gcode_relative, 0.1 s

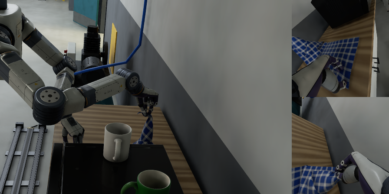R 662 -215 239, 26 -1 -97, 69 70 18, 0, tips 14 37 125, 25 48 125, 6 51 126, -11 43 56, -22 42 51. L 361 -148 20, 0 0 -100, -70 71 0, 32, tips 15 -23 124, 24 -70 125, 6 -70 125, -10 -40 66, -22 -39 59. Base. Camera 337 -1546 860, 21 90 -38, 98 -18 12

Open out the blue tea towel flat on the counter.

T2 G91 G1 X0.0 Y0.0 Z-1.0
